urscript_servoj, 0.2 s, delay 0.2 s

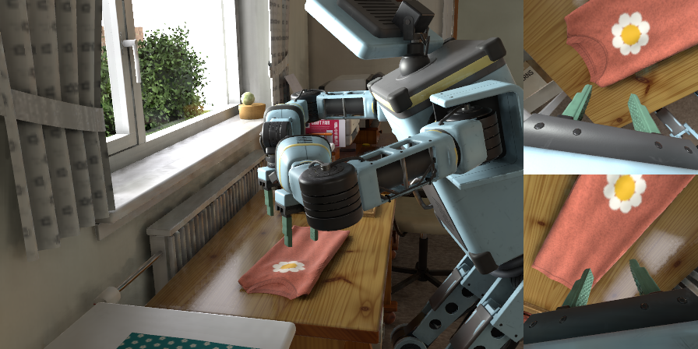R joints 115 34 -96 112 87 -84 -43, 445 -117 131, -2 1 -100, 85 53 -1, 60. L joints 105 36 -85 124 79 -92 28, 395 113 133, 2 -2 -100, -86 -51 0, 60. Torso joints 396. Base. Camera 409 1270 586, 6 -97 -25, -100 -5 -5
servoj([2.0133, 0.5880, -1.6736, 1.9542, 1.5124, -1.4662, -0.7560]) # right
rq_move(115) # right
servoj([1.8350, 0.6228, -1.4879, 2.1570, 1.3838, -1.6131, 0.4843]) # left
rq_move(115) # left
set_torso([0.396])
set_base([0.000, 0.000, 0.0000])

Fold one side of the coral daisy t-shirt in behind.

servoj([2.0209, 0.5493, -1.6885, 1.9059, 1.5235, -1.4495, -1.0104]) # right
servoj([1.8097, 0.4462, -1.4878, 2.1299, 1.3499, -1.6532, 0.8717]) # left
set_base([0.000, 0.000, 0.0001])
